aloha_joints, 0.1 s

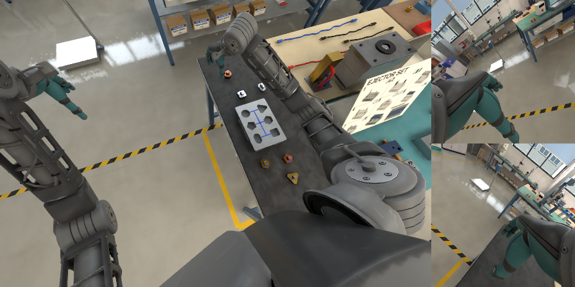R joints 35 40 -18 104 34 -89 27, 603 -326 203, -1 0 -100, 100 -9 -1, 81, tips 15 -2 124, 24 93 125, 6 95 125, -10 40 66. L joints 56 8 -19 92 14 -107 20, 642 154 328, 0 0 -100, -100 0 0, 96, tips 15 12 123, 21 -106 124, 4 -106 125, -13 -107 122. Torso joints 400. Base. Camera 202 -31 685, 25 -18 -95, -59 -81 0
[0.973, 0.134, -0.336, 1.610, 0.239, -1.874, 0.355, 1.00, 0.015, 0.012, 0.123, 0.021, -0.106, 0.124, 0.004, -0.106, 0.125, -0.013, -0.107, 0.122, 0.612, 0.691, -0.312, 1.810, 0.591, -1.560, 0.469, 0.84, 0.015, -0.002, 0.124, 0.024, 0.093, 0.125, 0.006, 0.095, 0.125, -0.010, 0.040, 0.066, 0.400, 0.000, 0.000, 0.000]

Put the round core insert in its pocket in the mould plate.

[0.973, 0.134, -0.336, 1.610, 0.239, -1.874, 0.355, 1.00, 0.015, 0.012, 0.123, 0.021, -0.106, 0.124, 0.004, -0.106, 0.125, -0.013, -0.107, 0.122, 0.599, 0.702, -0.300, 1.728, 0.572, -1.489, 0.448, 0.76, 0.015, 0.003, 0.124, 0.024, 0.088, 0.125, 0.006, 0.090, 0.125, -0.011, 0.040, 0.066, 0.400, 0.000, 0.000, 0.000]
